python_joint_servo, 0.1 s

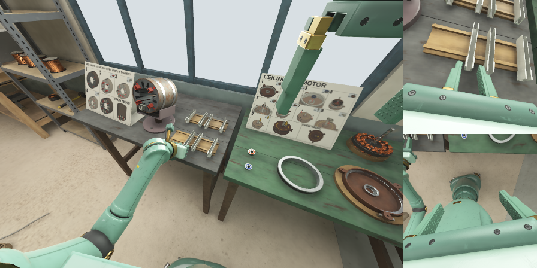R joints 137 35 -80 111 -97 135 -145, 324 -128 437, 0 0 -100, 0 -100 0, 110. L joints 17 11 -16 113 33 -84 31, 549 163 42, 72 -18 -67, -25 -97 0, 30. Torso joints 311. Base. Camera 157 13 530, 70 12 -70, 16 -99 0
right.servo_j([2.392, 0.607, -1.389, 1.929, -1.698, 2.358, -2.534])
right.gripper.move(0.110)
left.servo_j([0.305, 0.198, -0.288, 1.972, 0.575, -1.459, 0.550])
left.gripper.move(0.030)
torso.move(0.311)
base.move(0.000, 0.000, 0.000)

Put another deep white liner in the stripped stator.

left.servo_j([0.297, 0.203, -0.301, 1.922, 0.541, -1.381, 0.527])
